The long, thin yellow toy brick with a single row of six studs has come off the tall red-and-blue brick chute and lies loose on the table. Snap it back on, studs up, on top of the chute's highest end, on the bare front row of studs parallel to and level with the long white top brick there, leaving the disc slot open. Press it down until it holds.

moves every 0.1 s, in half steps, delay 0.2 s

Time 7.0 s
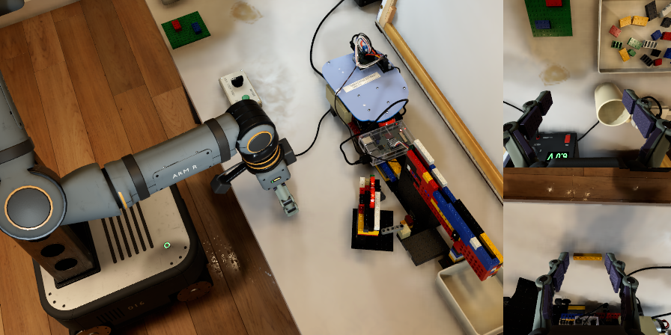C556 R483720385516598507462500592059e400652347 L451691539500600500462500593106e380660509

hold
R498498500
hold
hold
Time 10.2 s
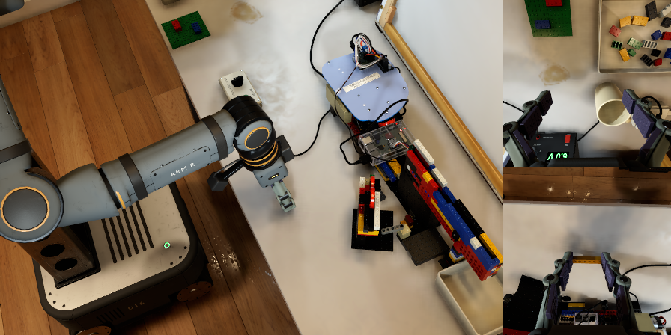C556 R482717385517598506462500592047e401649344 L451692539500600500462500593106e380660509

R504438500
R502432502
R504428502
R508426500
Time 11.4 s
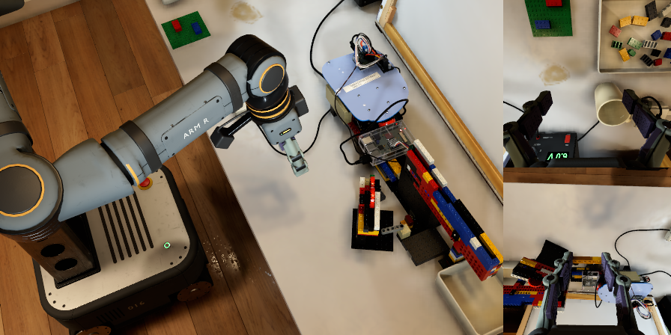C556 R490685384516598507462500592047e414627333 L451691539500600500462500593106e380660509

R574462496
R578476498
R580486497
R580494497
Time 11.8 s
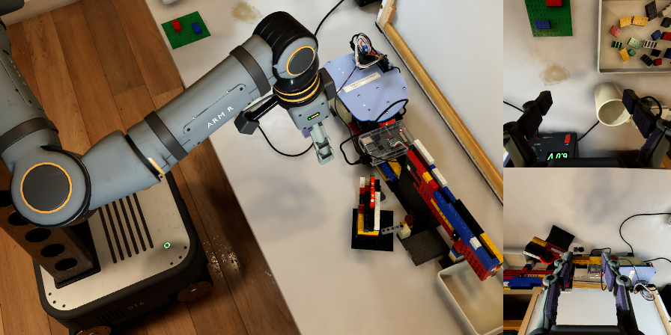C556 R500677382516598507462499592047e420635341 L451691538500600500462500593106e380660509

R576500496
R572506494
R566510494
R564510494
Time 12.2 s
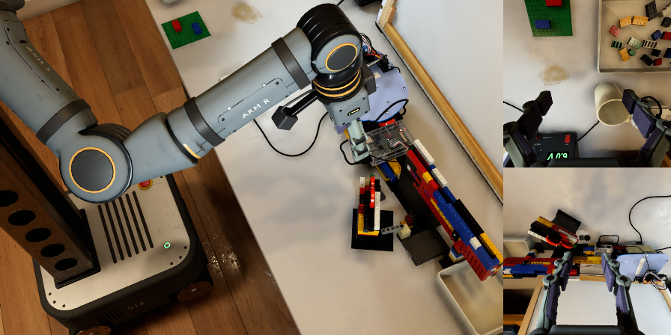C556 R514675382516599507462499592047e429641355 L451692539500600500462500593106e380660509

R560512496
R558512496
R552512498
R546512499
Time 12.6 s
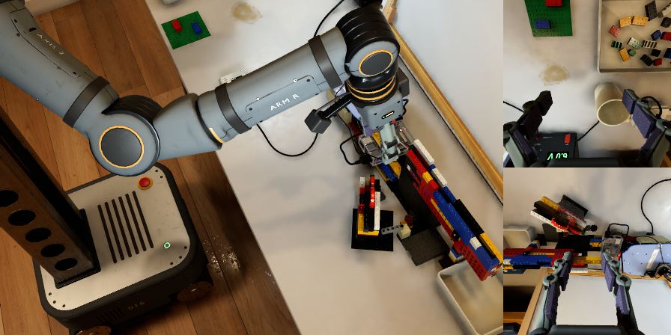C556 R524677380516599507462499592047e437641365 L451691538500600500462500593106e379660509

R538512499
R532510497
R526506497
R520504497
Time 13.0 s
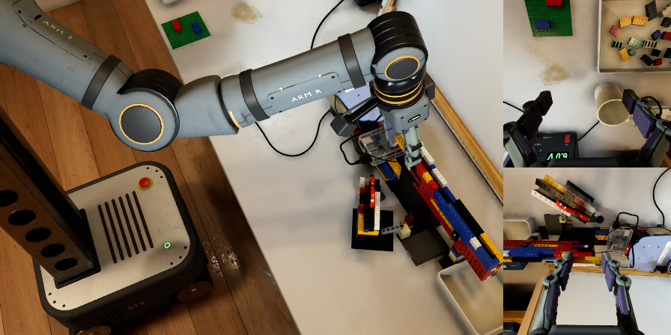C556 R533679380516598507462499592047e443637372 L451692539500600500462500593106e379660509

hold
hold
hold
hold
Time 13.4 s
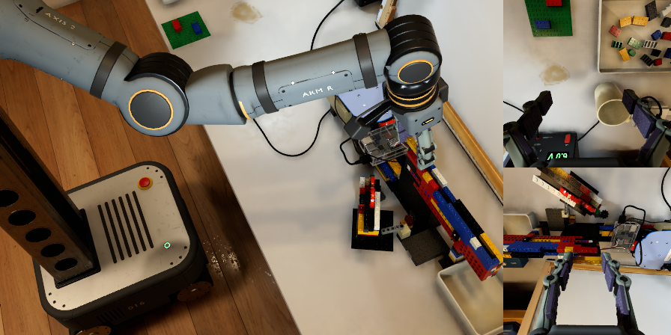C556 R537680379516598507462500592047e446634375 L451692538500600500462500593106e379660509

hold
R498500500
R498504500
R498506498
R498508498
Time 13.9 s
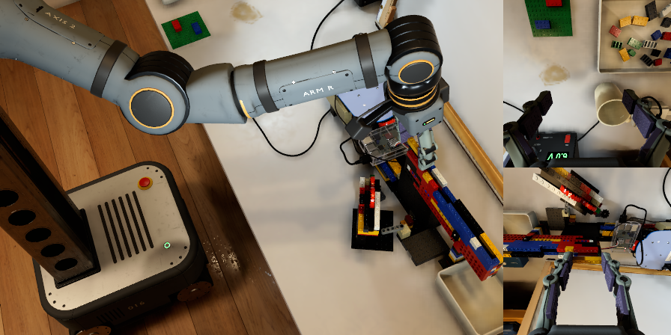C556 R537681379516598507462500592047e446634375 L451692539500600500462500593106e379660509

R498508496
R500508496
R500506498
R500506500
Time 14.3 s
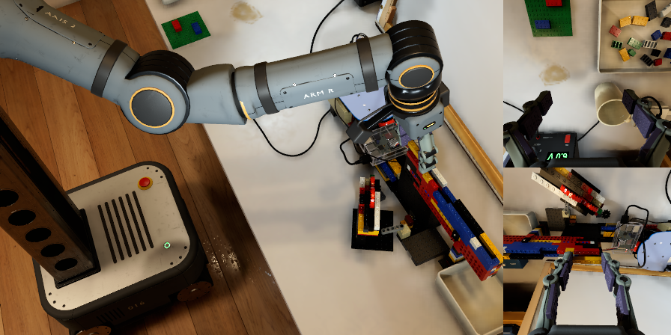C556 R537683379516598507462500592047e447634376 L451691539500600500462500593106e379660509

R498506500
R498508500
R498506500
hold
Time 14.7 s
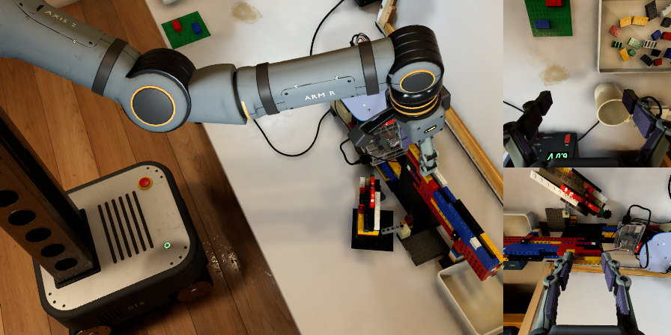C556 R538684378516598507462500592047e447634376 L451692539500600500462500593106e379660509

hold
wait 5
R494496502
hold
hold
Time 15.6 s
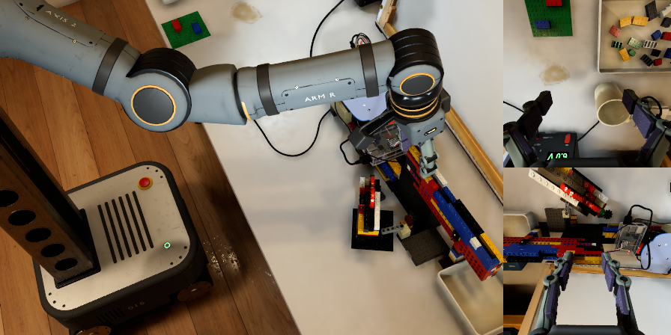C556 R538685378516598507462500592047e447634376 L451692539500600500462500593106e379660509

R496496500
hold
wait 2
R498500502
hold
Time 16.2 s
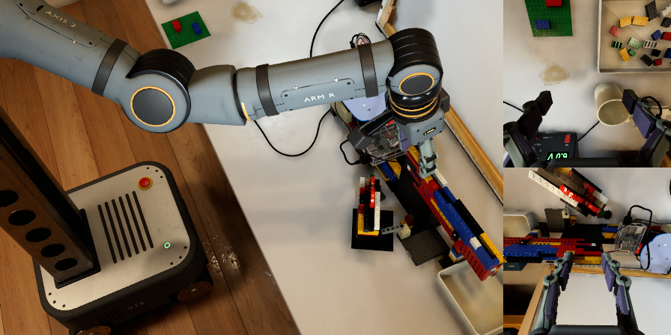C556 R538685378516598507462500592047e447634376 L451692539500600500462500593106e379660509

R498502504
R496502504
hold
hold
hold
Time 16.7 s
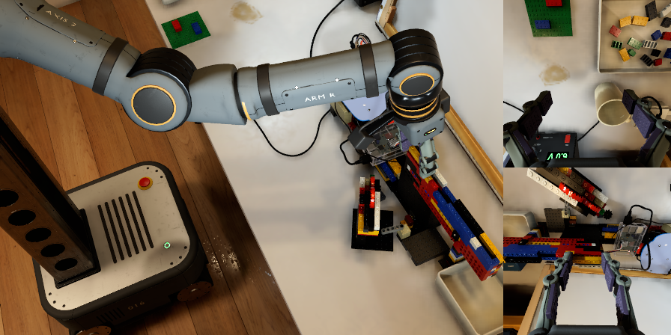C556 R538686379516598507462500592047e447634377 L451692539500600500462500593106e379660509

R496498500
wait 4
R494496502
hold
hold
hold
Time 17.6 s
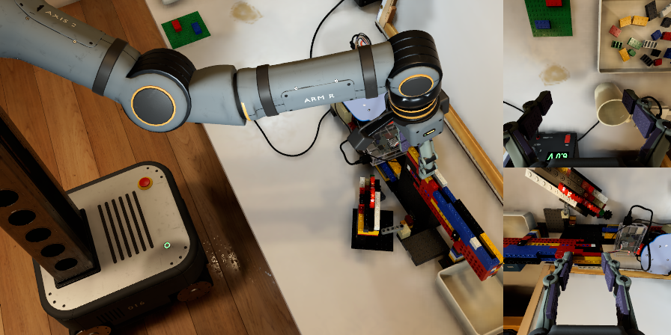C556 R538686379516598507462500592047e447634376 L451692538500600500462500593106e379660509

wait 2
R498496498
hold
R498498500
hold
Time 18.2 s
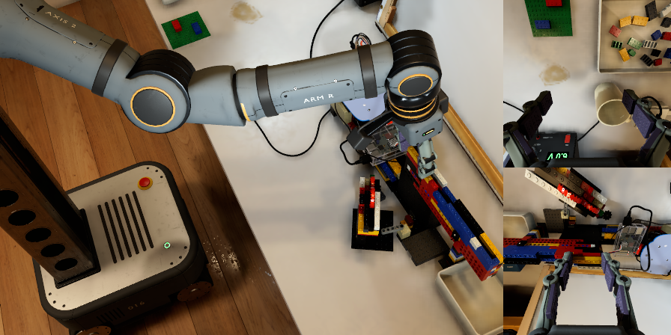C556 R538686379516598507462500592047e447634376 L451692539500600500462500593106e379660509

R496500502
hold
R494498500
R494498500
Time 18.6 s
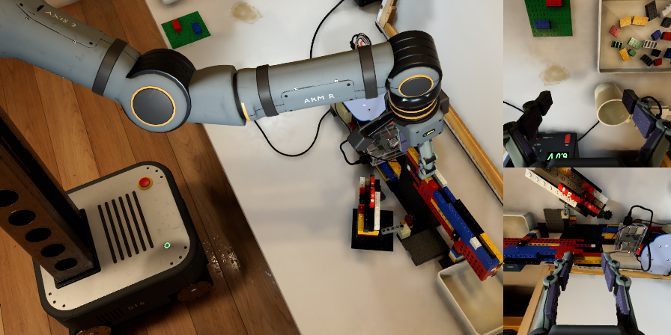C556 R538686379516598506462500592047e447634376 L451692539500600500462500593106e379660509

R494498500
hold
R496500500
hold
hold
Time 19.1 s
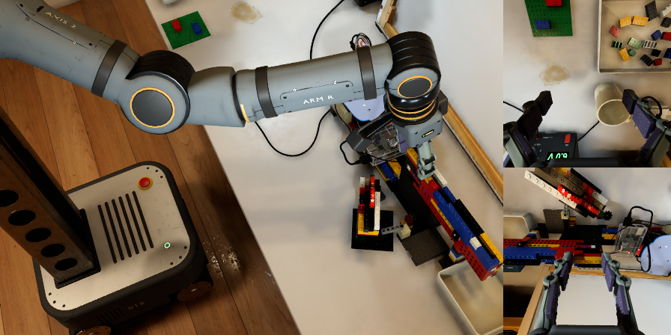C556 R537687378516598507462500592047e446635376 L451691539500600500462500593106e379660509

R498500502
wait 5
R496500502
hold
hold
R498500502
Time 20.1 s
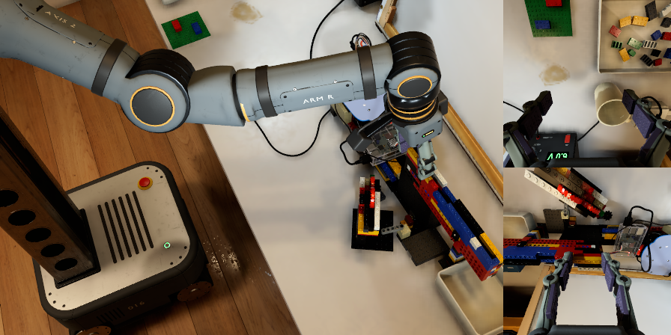C556 R538687379517598506462500592047e447634376 L451691539500600500462500593106e380660509

hold
hold
hold
hold
R496502502
